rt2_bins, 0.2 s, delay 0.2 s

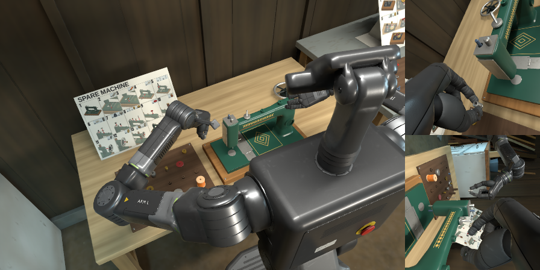R 399 -212 281, 66 32 -68, -27 95 18, 10, tips 15 29 124, 15 64 125, 6 43 75, -10 40 66, -22 39 59. L 446 114 230, 0 0 -100, -72 70 0, 0, tips 15 -36 124, 16 -57 125, 7 -44 66, -10 -42 58, -22 -41 53. Base. Camera -245 318 1036, 64 -18 -75, -36 -93 -8

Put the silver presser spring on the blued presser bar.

0 128 128 128 128 128 128 228 128 128 128 128 128 128 128 128 128 128 128 128 128 128 128 134 110 147 128 128 113 255 128 128 128 128 128 128 128 128 128 128 128 128 128 128 128 128 128 128
